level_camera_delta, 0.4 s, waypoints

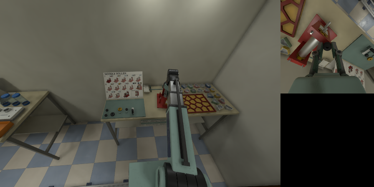R 245 615 621, 0 100 0, -76 0 -65, 26. Base. Camera 791, 0 69 72, 100 0 0

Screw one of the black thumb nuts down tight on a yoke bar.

R500501500500617500488
